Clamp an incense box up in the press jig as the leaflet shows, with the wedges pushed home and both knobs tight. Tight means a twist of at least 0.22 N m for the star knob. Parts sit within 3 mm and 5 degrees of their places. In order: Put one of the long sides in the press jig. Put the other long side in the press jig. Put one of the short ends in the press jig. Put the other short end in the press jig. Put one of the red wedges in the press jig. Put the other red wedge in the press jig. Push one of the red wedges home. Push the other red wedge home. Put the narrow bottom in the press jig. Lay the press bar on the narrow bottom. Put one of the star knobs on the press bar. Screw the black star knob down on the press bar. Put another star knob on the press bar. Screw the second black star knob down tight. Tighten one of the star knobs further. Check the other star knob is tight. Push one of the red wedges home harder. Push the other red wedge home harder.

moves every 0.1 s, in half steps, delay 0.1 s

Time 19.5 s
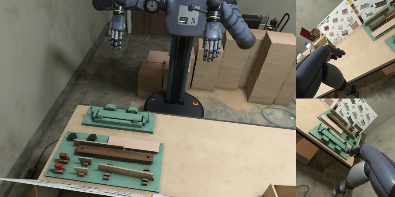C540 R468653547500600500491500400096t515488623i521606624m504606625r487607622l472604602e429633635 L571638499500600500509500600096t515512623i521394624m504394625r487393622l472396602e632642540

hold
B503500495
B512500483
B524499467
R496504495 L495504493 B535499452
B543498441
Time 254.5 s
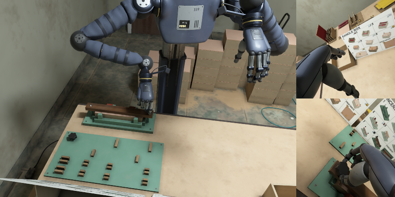C540 R507701467500600499505499400018t511523625i518569625m506544571r490540564l479540557e428630502 L585611423500600500486500599096t515512623i521394624m504394625r487393622l472396602e635614477

Rt504497500i497504500
Rt502494500i498506500
Rt500494500i500506500
Rt492497500i507503500
Rt484503500i515498500
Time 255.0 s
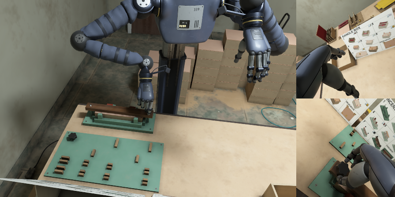C540 R507700467500600499505499400026t515518625i514575625m506544571r490540564l479540557e428630502 L585611423500600500486500599096t515512623i521394624m504394625r487393622l472396602e635614477

Rt480508500i519493500
Rt485510499i514491500
Rt495510500i506490500
Rt504511500i497489499
Rt508511500i494489498
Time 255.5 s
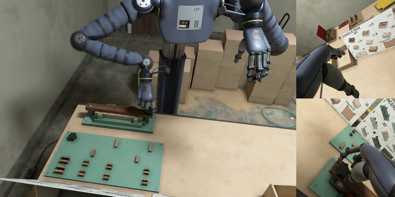C540 R507700467500600499505499400012t495527624i535565625m506544571r490540564l479540557e428631502 L585611423500600500486500599096t515512623i521394624m504394625r487393622l472396602e635614477

Rt509507501i494492498
hold
Rt508505500i494493498
Rt508506500i494493498
Rt508505499
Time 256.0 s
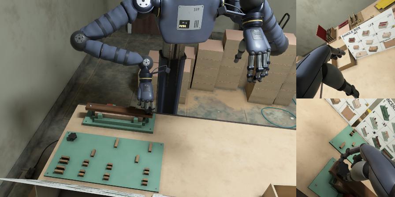C540 R507700467500600499505499400010t499529625i531565626m506544571r490540564l479540557e428630502 L585611423500600500486500599096t515512623i521394624m504394625r487393622l472396602e635614477

Rt508505499i494493497
Rt508506499i495493497
Rt507505499i495493497
Ri496493498
Rt499497500i499502500
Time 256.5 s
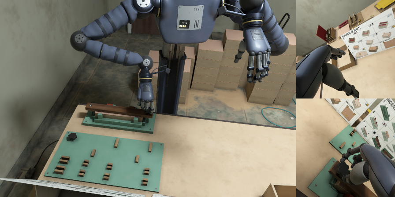C540 R507701467500600499505499400013t503527625i527567625m506544571r490540564l479540557e428631502 L585611423500600500486500599096t515512623i521394624m504394625r487393622l472396602e635614477

Rt497495500i502504500
Rt496495500i503504500
Rt496497500i504502500
Rt495501500i505499500
Rt494504500i506496500
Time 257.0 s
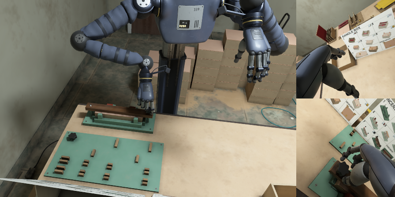C540 R507700467500600499505499400021t499522625i530571625m506544571r490540564l479540557e428631502 L585611423500600500486500599096t515512623i521394624m504394625r487393622l472396602e635614477

Rt494505500i505495500
R500500500t498506500i501494500
Rt504508500i497492499
Rt508511500i494490498
Rt510507501i494492498
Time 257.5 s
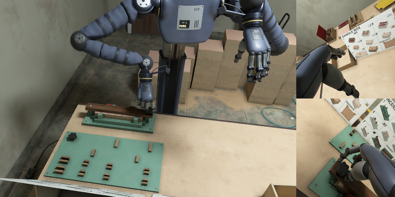C540 R507700467500600499505499400008t496530625i533563625m506544571r490540564l479540557e428630502 L585611423500600500486500599096t515512623i521394624m504394625r487393622l472396602e635614477

hold
hold
hold
Ri496494498
hold
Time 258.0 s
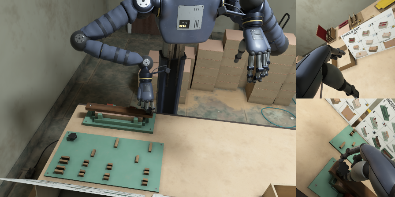C540 R507700467500600499505499400008t498530625i531563625m506544571r490540564l479540557e428630502 L585611423500600500486500599096t515512623i521394624m504394625r487393622l472396602e635614477

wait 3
Rt505507499i497492498
Rt502504500i499496499
Rt498498500i502501500
Rt495495500i503504500
Rt499494500i501506500
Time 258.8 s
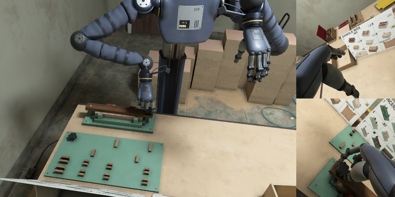C540 R507700467500600499505499400009t498530625i532564625m506544571r490540564l479540557e428630502 L585611423500600500486500599096t515512623i521394624m504394625r487393622l472396602e635614477

Rt505492500i494508500
Rt514491500i487508500
Rt516492499i484506500
Rt498501500i501499500
Rt503500500i497501500m500500502r500500501l500500501
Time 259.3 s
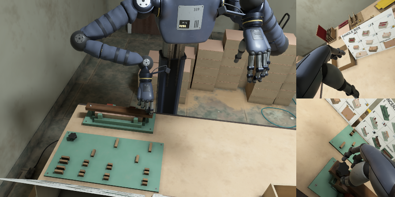C540 R507700467500600499505499400025t507519625i522575625m506544571r490540564l479540557e428631502 L585611423500600500486500599096t515512623i521394624m504394625r487393622l472396602e635614477

Rt506499499i496501500m500500504r500500502l500500502
Rm500500503
Rt506501499i495502500
Rt502505500i498496500
hold
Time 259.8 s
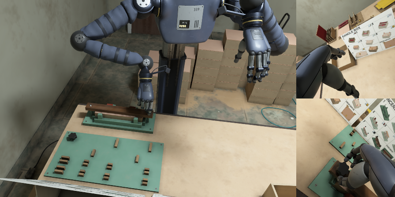C540 R507700467500600499505499400026t514518624i516576625m506544574r490540565l479540559e428631502 L585611423500600500486500599096t515512623i521394624m504394625r487393622l472396602e635614477

Rt501499500
Rt500499500i500495500
Ri500495500
Ri500495500
Rt500504499i500497499
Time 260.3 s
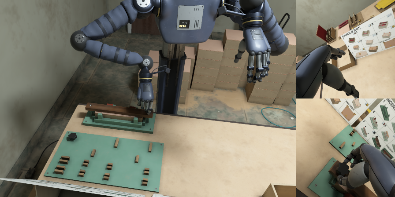C540 R507700467500600499505499400023t515519625i515570626m506544574r490540565l479540559e428630502 L585611423500600500486500599096t515512623i521394624m504394625r487393622l472396602e635614477

Rt501509499i501494499m500500497r500501498l500500498
Rt501507499i501495499r500500497
Rt500507499i501494499m500500497l500500497
Rm500500497r500500497
Rm500500497r500500497l500500498
Rm500500497l500500498
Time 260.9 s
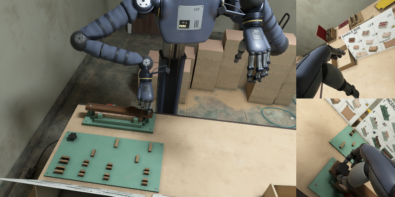C540 R507701467500600499505499400021t515521624i515570625m506544570r491540562l479540556e428630502 L585611423500600500486500599096t515512623i521394624m504394625r487393622l472396602e635614477

Rm500500497r500501498
hold
Rl500501499
Rr499501499
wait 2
Rt501508499i501492499m500500501r500500501l500500501
Rt500498500i500502500m500500502r500499502
Rt499495500i500505500m500500503r500499503l500499502
Rt494496500i505504500m500500503l501499502
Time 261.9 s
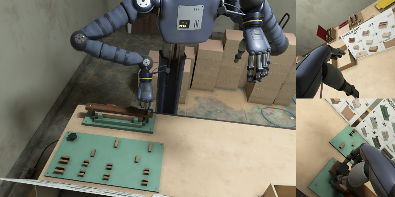C540 R507700467500600499505499400022t515520624i515571626m506544568r490541560l478541555e428631502 L585611423500600500486500599096t515512623i521394624m504394625r487393622l472396602e635614477

Rt487500500i512500500m500500503r500500502l501500502
Rt482505500i517495500r500500502l501500502
Rt484508500i516492500m500500502r500500502
Rt493509500i508491500r500500502
Rt502511500i499490499l500500501
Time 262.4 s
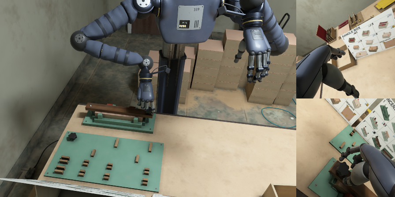C540 R507700467500600499505499400019t496522625i534568626m506544571r490540564l479540557e428631502 L585611423500600500486500599096t515512623i521394624m504394625r487393622l472396602e635614477

Rt508512500i494489498m500500501
Rt509508500i494492498r500500501l500500501
Ri495493498
Rt508504500i494494498m500500501
Rt510503499i493495498
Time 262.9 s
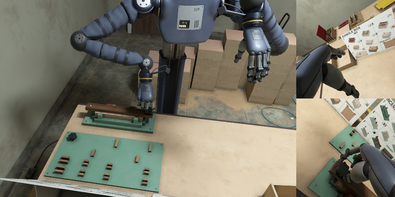C540 R507700467500600499505499400009t500529625i532563626m506544573r490540565l479540559e428631502 L585611423500600500486500599096t515512623i521394624m504394625r487393622l472396602e635614477

Rt511503499i491495498
Rt513504498i491495497l500500501
Rt513505498i491494497
Rt512507498i492493498r500500501
Rt510509498i494492498
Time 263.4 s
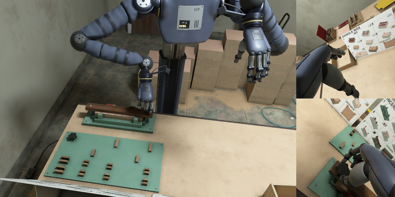C540 R507701467500600499505499400018t510523624i520568625m506544573r490540565l479540559e428631502 L585611423500600500486500599096t515512623i521394624m504394625r487393622l472396602e635614477

Rt505509498
Rt503504499i498496499
Rt502497500i499503500
Rt502494500i499506500
hold
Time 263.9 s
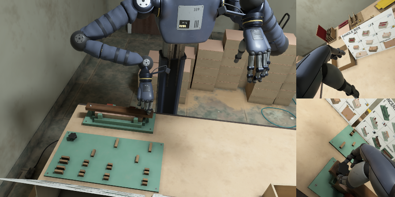C540 R507701467500600499505499400021t516520624i514570625m506544573r490540566l479540560e428631502 L585611423500600500486500599096t515512623i521394624m504394625r487393622l472396602e635614477

Rt500496500
Rt499499500i501501500
Rt498500500
Rt500501500i500501500
Rt499501500i500501500m500500501
Rt499501500l500499500
Rt499499500i500502500
R500494500i500503500
R500488500
